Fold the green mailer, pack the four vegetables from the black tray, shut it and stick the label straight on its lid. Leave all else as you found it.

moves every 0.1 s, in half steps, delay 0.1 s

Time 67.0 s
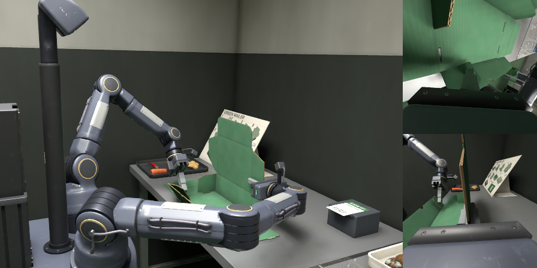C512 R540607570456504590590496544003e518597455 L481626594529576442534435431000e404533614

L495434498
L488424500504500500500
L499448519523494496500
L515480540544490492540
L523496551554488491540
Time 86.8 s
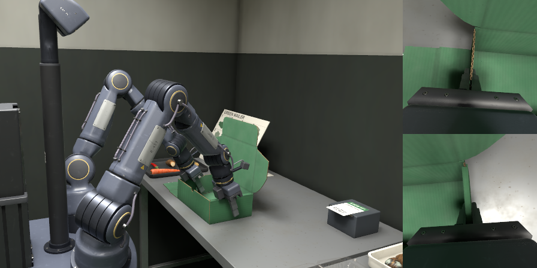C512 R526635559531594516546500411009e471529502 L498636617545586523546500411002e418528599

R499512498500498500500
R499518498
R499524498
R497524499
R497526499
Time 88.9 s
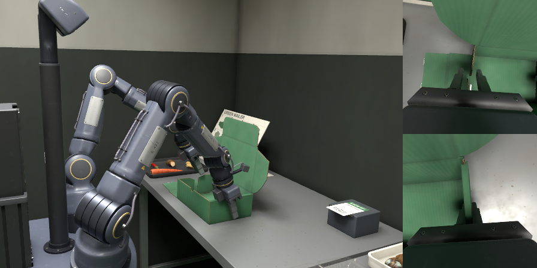C512 R526637559529594515547500412009e472530503 L494615622536592513546495411030e403527604

L454490578447508536500
L448500588455506527500
L446512593469504515500
L445522599481502506500
L449528594488500500500
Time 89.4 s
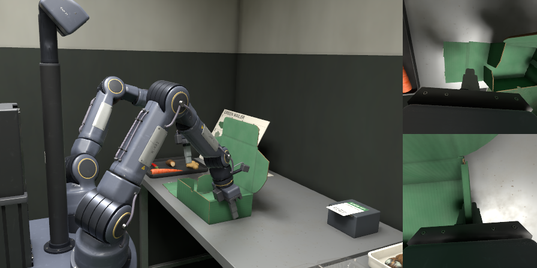C512 R526637559529594515547500412009e472530503 L481614645514596475544471415000e409540620

R501506497504500500500 L462540571491500496500
R501506497510500501500 L476558540493500495500
R501504497513500502500 L490562515493500495500
R500504496514502504500 L497554504494500497500
R501502497510502501500 L499550498494500497500
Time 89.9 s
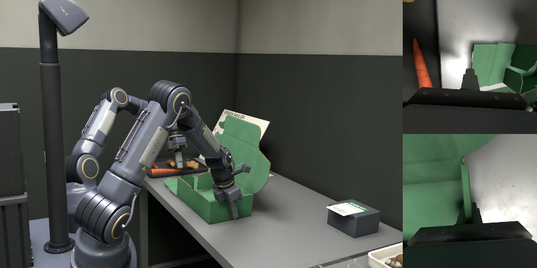C512 R526637559527594520547505412009e474530500 L473627659517593467543462418000e408548628

R499502498506500499500 L501546497495500496500
L505534488496500497500
L512514475496500497500
R499504498 L516502466496500497500
L514496467494500497500
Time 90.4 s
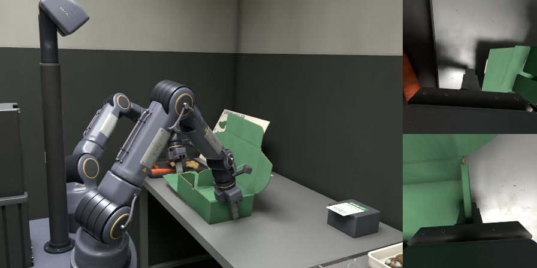C512 R526637559525594523546509412009e476529498 L475637656520590461541456420000e409552631

R499504498498500496500 L513484470485494485500
R499506498494500494500 L511464474476488468514
R496506502494500494500 L511450471468486458512e436508517
R496506502494502494500 L515444469463482457534
R498506501496502493500 L517448468466480459500
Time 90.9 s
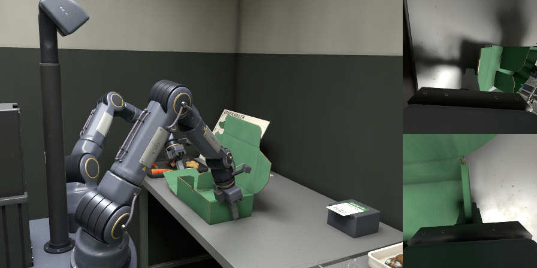C512 R526637558528594518547503412009e473530501 L479629649544573448535433435009e398553633

R498508501497502495500 L515452469471478464540
L516458466478482473540
L517464465487488484540
L519472460495494491539
L520478457
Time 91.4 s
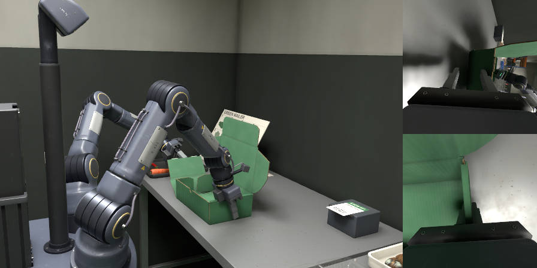C512 R526637559529594516547501412009e473530502 L484618640568548444524414455065e389551632

L520486457
L521492454
L523494451
L526492447
L527494449
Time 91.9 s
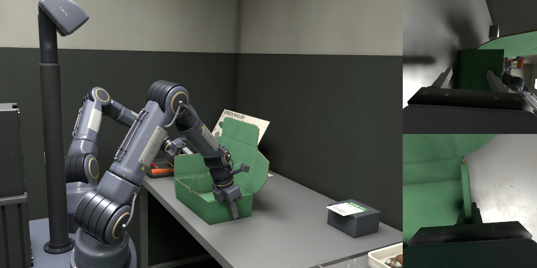C512 R526637559529594515547500412009e472530503 L490615628568547444523414455082e390547629

L526500447
L526508447501500502500
L525514445504500503490
L521518454527502515500
L512518468556502531480
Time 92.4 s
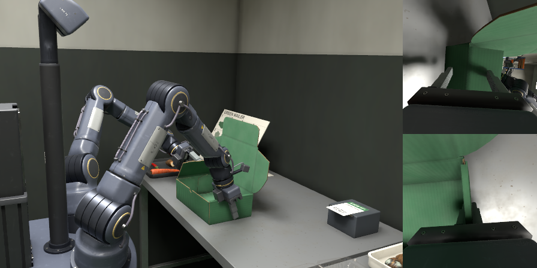C512 R526637558529594516547500412009e473530503 L496617616568548445524414455082e394546628

L507516480569502535500
L502516492568500533500
L502520495561500533489
L498526501561500533500
L497528499560500531490
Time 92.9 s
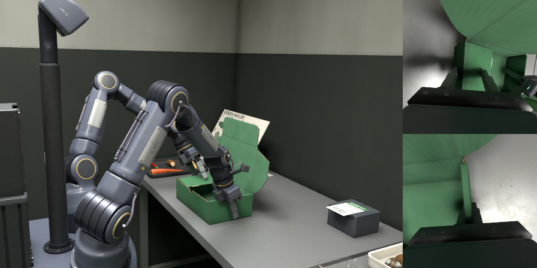C512 R526637558529594515546500411009e472530503 L498623612544589488544467416051e409528604

L497532506546500522500
L496536505528500514500
L495538507514498508500
L495534507
L497526504
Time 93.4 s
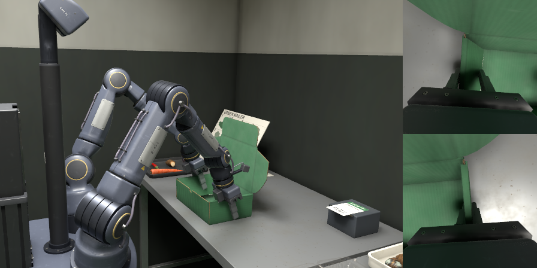C512 R526637558529594515546500411009e472530503 L498631613530594516546500411043e420527596

R499498498500500500500 L499490498500500500500
hold
hold
R499500498
hold
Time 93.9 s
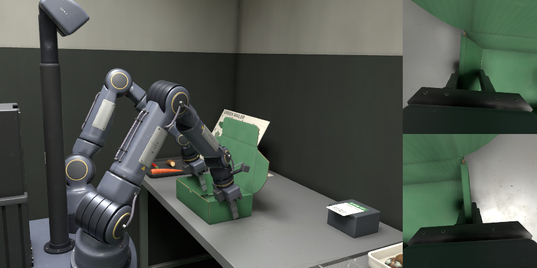C512 R526637559529594515547500411009e472530503 L498631613530594516546500411043e419527596

L498504501500500500497
L496518500500500500496
L496528500502500499514
L496520500
L496506502500500500460
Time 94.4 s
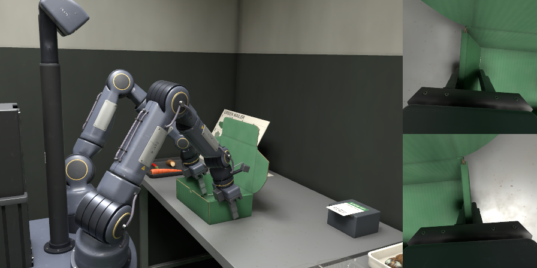C512 R526637559529594515547500412009e472530503 L497635613531594516546500411043e421528596

L493500508500500500460
L492500514500500500460
L492498514501500502460
L493496513500500500460
L492498511502500499470
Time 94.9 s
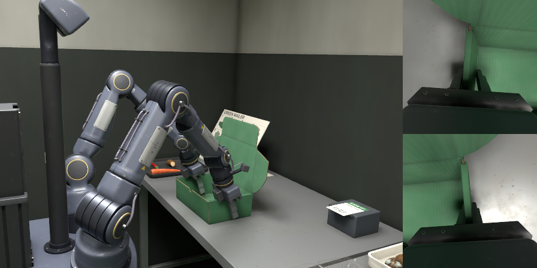C512 R525637559529594516546500411009e472530503 L496635615531594515546500411026e420528597

L494500506503500501500
hold
hold
hold
hold
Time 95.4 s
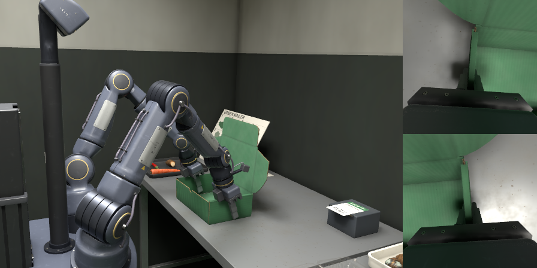C512 R526637559529594515547500411009e472530503 L495635616531594516546500411009e420528597

hold
L500506500500500500509
L500510500
L498516501
L498522501
L497524499
L497524499
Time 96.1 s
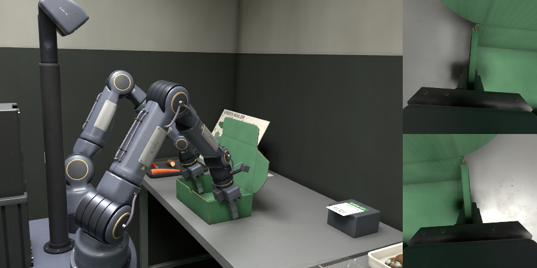C512 R526637559529594515546500411009e472530503 L496636616531594516546500411010e421528598

L497526499
L498528501
hold
hold
hold
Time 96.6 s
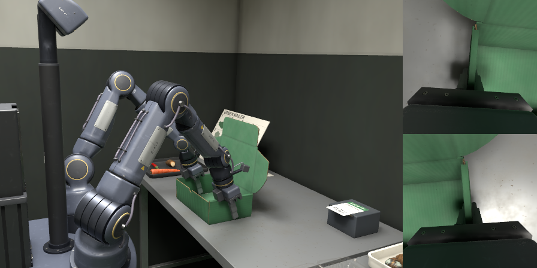C512 R526637559529594515546500411009e473530503 L495637616530594515546500411010e421529598

R501498497500500500517 L498514501502500499516
L498502501
R501496497 L500498500503500496500
R498494496 L498494501
R490472494 L492472498
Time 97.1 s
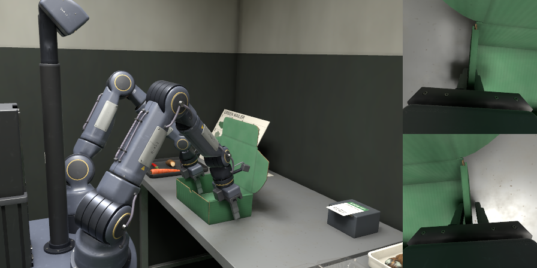C512 R526636558529595515546500411026e472530502 L495637616530594515546500411020e420529598

R481444490 L482446492
R472414486 L473416485
R469396481 L465404487500496500500
R475396459502500495500 L451418511496480500500
R488408436502500492540 L440442540492462502500
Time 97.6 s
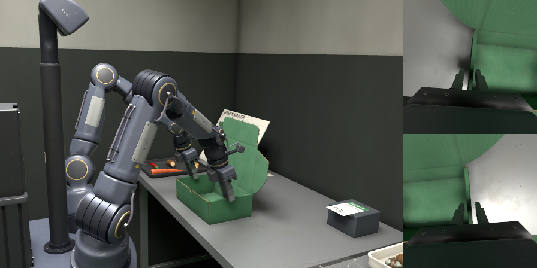C512 R520613553531594516546500411026e462521487 L487616616530594517552499414026e403522594

R500420416504500491540 L429470566487446505500
R506428403506500490540 L424488583484436504511
R508432398507500487540 L421496589484430504500
R507430396506500485540 L421498589484430504500
R506430399507500487540 L423502588486430503500
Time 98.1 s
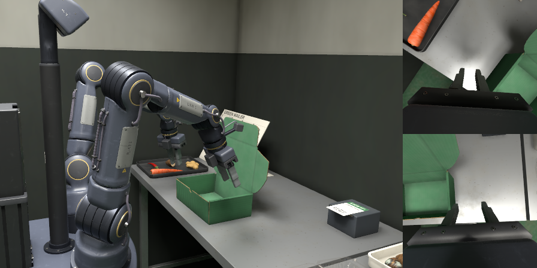C512 R521593527541589521547500411069e451518455 L467612638516597516591492459027e395521595

R506430399507500487540 L423508588486432503500
R506432399504500486527 L423512588484432504500
R508434402505500488500 L425516587484432504500
R508442416506500490500 L426518586484432504500
R506452433504500491500 L426516586487432505500
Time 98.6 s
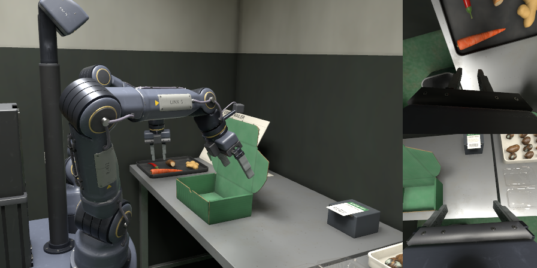C512 R523575501550582527547500412110e440528428 L446616662504600507597495524037e400525601

R502472462 L434512575489442504500
L448510558490456503500
L472506531494474501500
L491500509
hold
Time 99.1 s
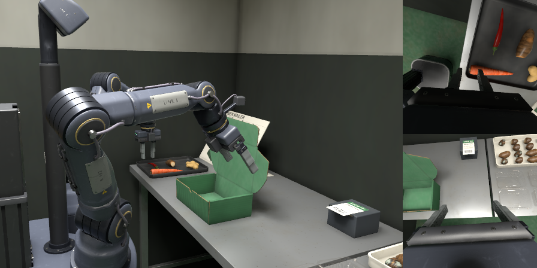C512 R523572496552581527547500412110e438530425 L435618675500600500583500556037e405530609

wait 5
L499498498
hold
hold
L499498498 B503503500
B511512502
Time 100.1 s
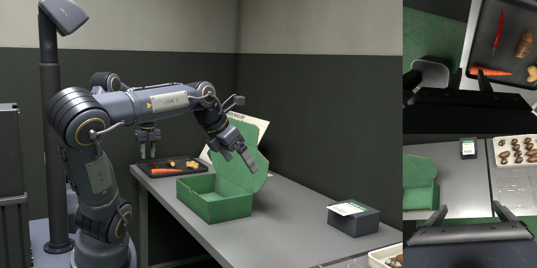C512 R523572497552581528547500412110e438530425 L435618675500600500583500556037e405530609

B522523504
B530532506
L500504504 B533536506
B531534506
B525527505
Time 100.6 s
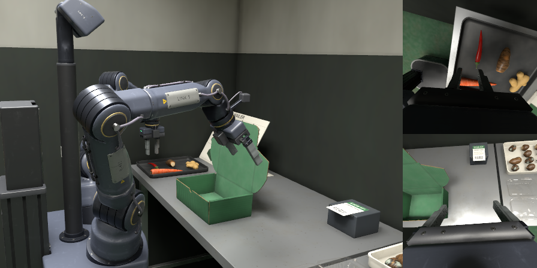C512 R530572521551581528549500413110e446530447 L438619697500600500582500558037e409530630

B516516503
hold
hold
hold
hold
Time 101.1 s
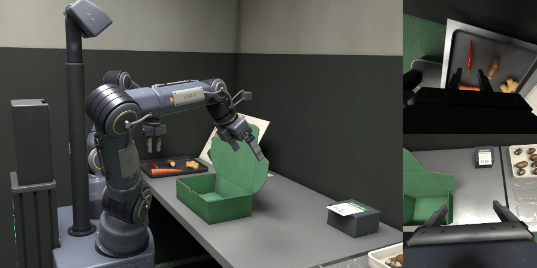C512 R531572526551581529549500413110e448530452 L439618702500600500582500558037e410529635

hold
hold
hold
L496532500500502500503
L495564503500504500500
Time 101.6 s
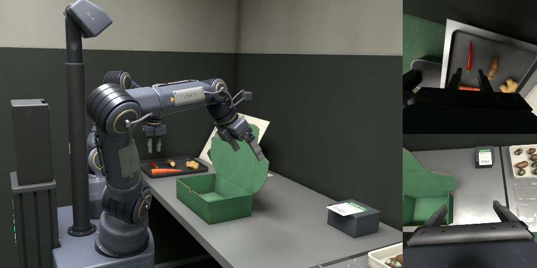C512 R531572527551581529549500413110e448530453 L439619702500600500582500558037e410530636

L496568502500504500500
L497556499500502500497
L499550498
L497542499
L499524498502500499496
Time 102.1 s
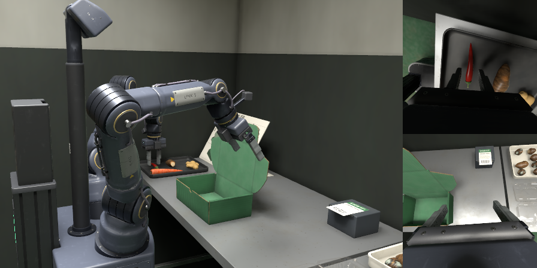C512 R532572527551581529549500413110e448530453 L438637703500600500583500556040e415535642

L499506498502500499509
hold
L499498498500500500497
hold
L500498500500500500497
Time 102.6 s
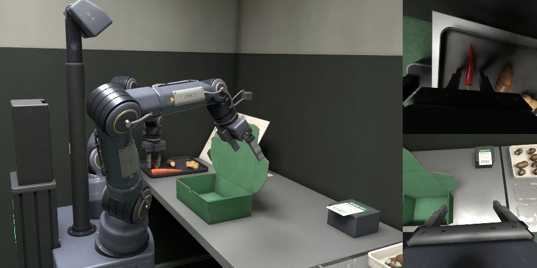C512 R532572527551581529549500413110e448530453 L439638703500600500583500556039e415535642

hold
L499498498500500500497
hold
hold
L499498498500500500497
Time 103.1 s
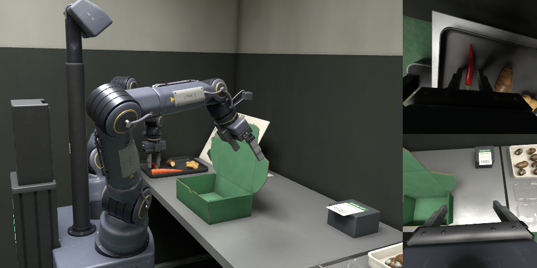C512 R532572527551581529549500413110e448530453 L439638703500600500583500556032e415535642

L499498498500500500497
hold
hold
L497500499500500500497
L497500499500500500497
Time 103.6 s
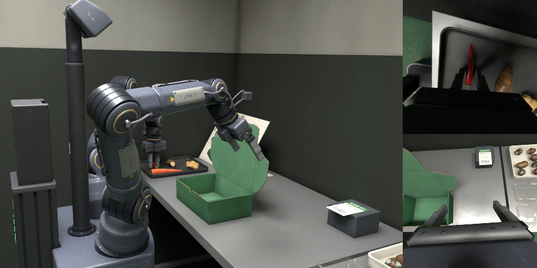C512 R532572527551581529549500413110e448530453 L439638703500600500583500556027e415535642

hold
L500498500
L500498500500500500497
L499498498
L499498498500500500497
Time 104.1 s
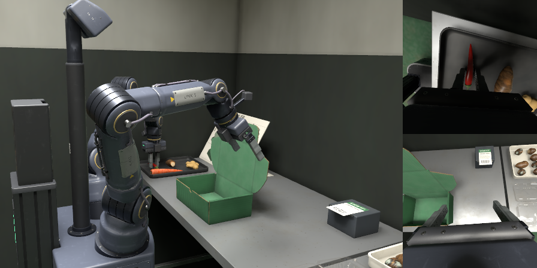C512 R532572527551581529549500413110e448530453 L439638703500600500583500556024e415536642

hold
hold
L499498498500500500497
hold
L499498498502500499497
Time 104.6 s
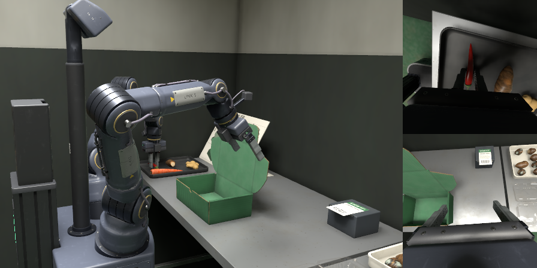C512 R532572527551581529549500413110e448530453 L439638703500600500583500556021e415536642

hold
L497498499500500500497
hold
L499500498500500500497
hold
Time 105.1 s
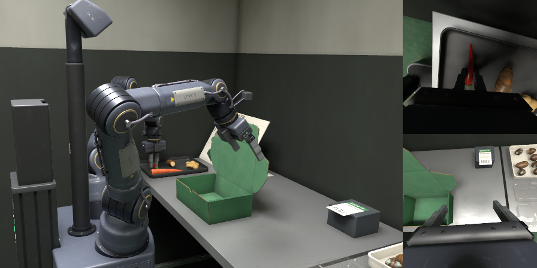C512 R532572527551581529549500413110e448530453 L439638703500600500583500556021e415535642

hold
hold
hold
L500498500500500500497
hold
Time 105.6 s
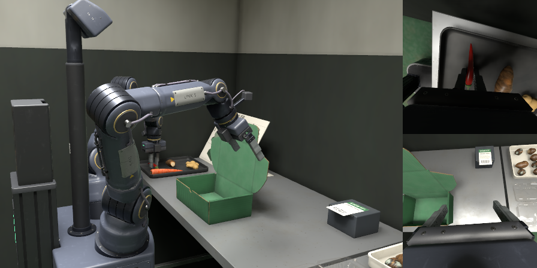C512 R532572527551581529549500413110e448530453 L439638703500600500583500556017e415535642

L499498498
L499498498500500500496
L497498499500500500509
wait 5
L501472497
L502444495
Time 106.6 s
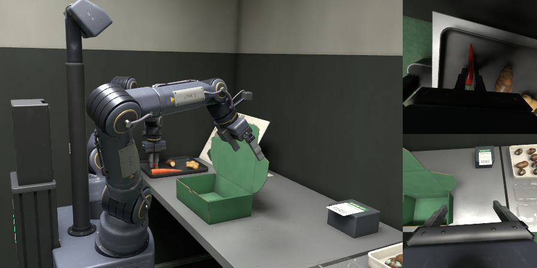C512 R532572527551581529549500413110e448530453 L438637703500600500583500556016e415535641

L507422480
L515416457
L531432424500502500500
L541460396500504500500
L548474380
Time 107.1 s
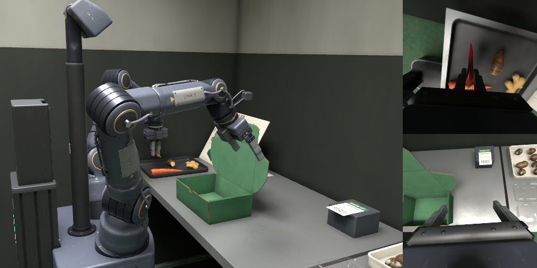C512 R531572527551581529549500413110e448530453 L444619691500600501583500555016e407525628

L547480378497504499500
L548480380
L552480378498504501500
L551482381
L555484379499504498500
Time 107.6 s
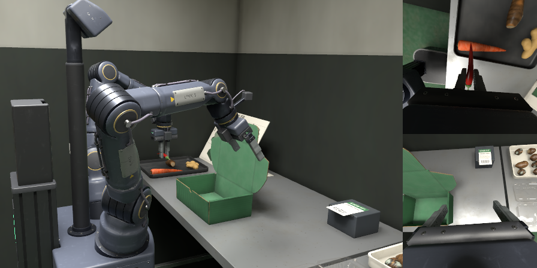C512 R532572526551581529549500413110e448530453 L458614658500600500585500552016e399520619

L555488381499504498500
L557492380
L559496383498504501500
L560498385
L560498385499504498500
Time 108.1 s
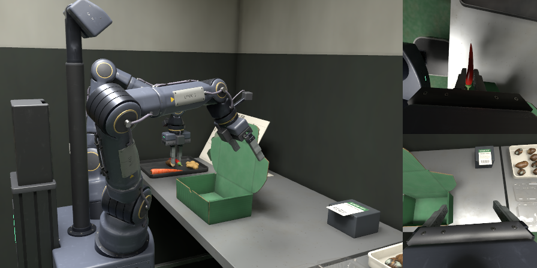C512 R532572526551581529549500413110e448530453 L474611625500600501587500549016e405519615

L559500383
L559506383499504498500
L553514398
L536540428
L519568460499502498500
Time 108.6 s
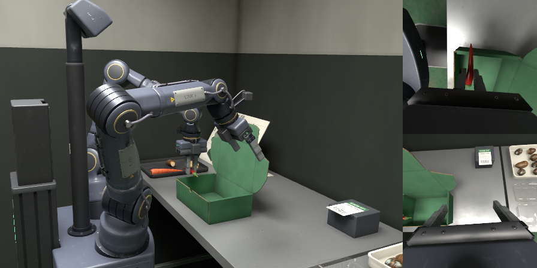C512 R532572526551581529549500413110e448530453 L489614596500600501588500547016e422520607

L506584485
L500586496
L498572501
L496558502
L496530502
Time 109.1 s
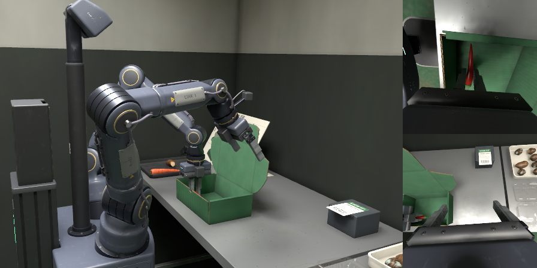C512 R532572526551581529549500413110e448530453 L491635592500600500589500546016e434525604

hold
L498498501
hold
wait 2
L496498502
hold
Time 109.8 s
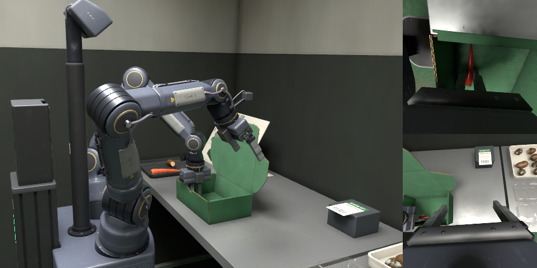C512 R532572526551581529549500413110e448530453 L491638592501600500589499546016e435525604

hold
hold
L498498501500500500515
L498498501500500500514
hold
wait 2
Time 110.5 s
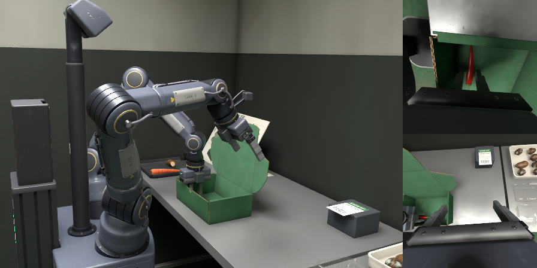C512 R532572526551581529549500413110e448530453 L491637593501600500589499546031e435525604

hold
L498486501
L498462501
L497432499
L499408498
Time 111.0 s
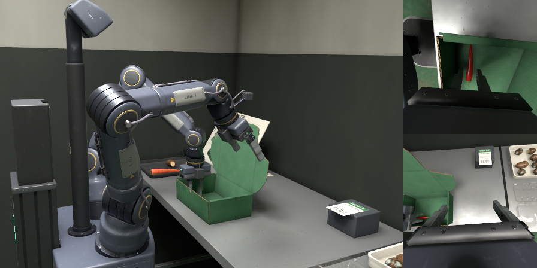C512 R532572526551581529549500413110e448530453 L491630593501600500589499546030e430523605

L492402514500508500500
L479412541500520500500
L463436570500532500500
L450470591501542502500
L443496600501548502520
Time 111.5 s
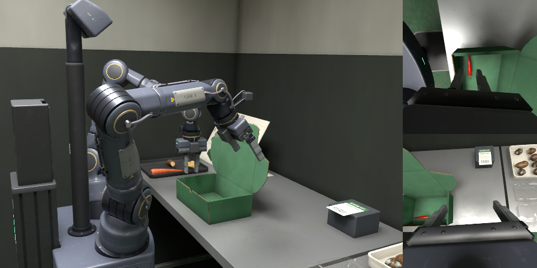C512 R532572526551581529549500413110e448530453 L484611606501600500597499525030e412519612

L441502605500550500500
L441502608500552500500
L441502608501554502500
L443504609501556502500
L449506608502560499500
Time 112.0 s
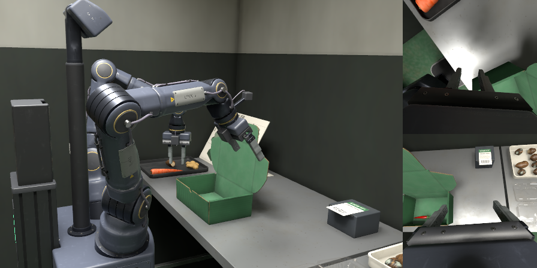C512 R532572526551581529549500413110e448530453 L470611633500600500598499481047e401520617

L453510606502564499500
L456514599501564502500
L462516596501566502500
L463518595503568501500
L469516585502562499500
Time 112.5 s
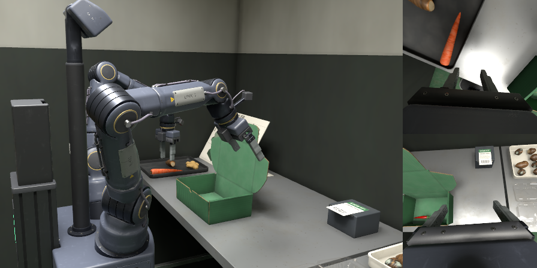C512 R532572527551581529549500413110e448530453 L458615661500600499570499429050e399521622

L471514575500556500500
L479510553502540499500
L489504526502522499500
L496500509
L498498501501502502500
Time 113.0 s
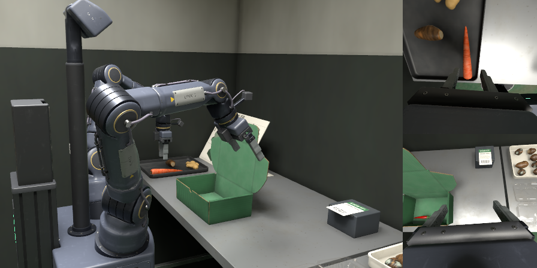C512 R532572527551581529549500413110e448530453 L453618676500600499539499408050e403524627

hold
hold
hold
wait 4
L497532504501488497497
L497564511501476497500
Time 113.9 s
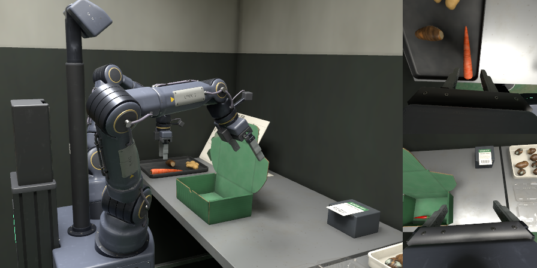C512 R532572527551581529549500413110e448530453 L453619676500600500540500408050e404524628

L497570511500480500507
L498556505
L500550500
L499544498
L499526498
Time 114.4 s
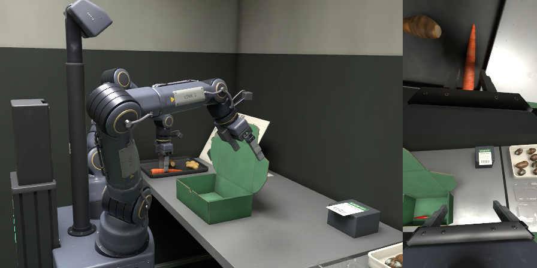C512 R532572527551581529549500413110e448530453 L453636677500600500550500413047e411528634

hold
hold
L497498499500500500497
hold
hold
